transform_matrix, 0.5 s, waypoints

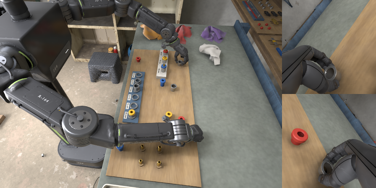R 713 -210 886, 3 2 -100, 85 52 4, 23, tips 13 20 105, 20 55 106, 6 55 105, -8 34 56, -18 33 50. L 686 266 892, 4 -2 -100, -94 35 -4, 23, tips 13 -21 104, 20 -56 106, 6 -57 105, -8 -34 56, -18 -33 50. Base. Camera 554 -509 1539, -9 61 -79, 99 12 -2
right matrix: -0.522 0.852 0.034 0.713 0.853 0.522 0.021 -0.210 0.001 0.040 -0.999 0.886; gripper: 0.023; thumb: 0.013 0.020 0.105; index: 0.020 0.055 0.106; middle: 0.006 0.055 0.105; ring: -0.008 0.034 0.056; little: -0.018 0.033 0.050
left matrix: -0.346 -0.938 0.039 0.686 -0.938 0.345 -0.019 0.266 0.004 -0.044 -0.999 0.892; gripper: 0.023; thumb: 0.013 -0.021 0.104; index: 0.020 -0.056 0.106; middle: 0.006 -0.057 0.105; ring: -0.008 -0.034 0.056; little: -0.018 -0.033 0.050
base: 0.000 0.000 0.000

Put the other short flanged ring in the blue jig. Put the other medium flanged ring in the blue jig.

right matrix: -0.547 0.836 0.030 0.692 0.837 0.547 0.021 -0.195 0.001 0.037 -0.999 0.926; gripper: 0.005; thumb: 0.014 0.033 0.102; index: 0.019 0.046 0.104; middle: 0.005 0.050 0.104; ring: -0.008 0.034 0.053; little: -0.017 0.033 0.049
left matrix: -0.330 -0.943 0.039 0.672 -0.944 0.330 -0.018 0.259 0.005 -0.043 -0.999 0.941; gripper: 0.006; thumb: 0.013 -0.030 0.103; index: 0.019 -0.048 0.105; middle: 0.006 -0.053 0.105; ring: -0.008 -0.034 0.054; little: -0.018 -0.033 0.049
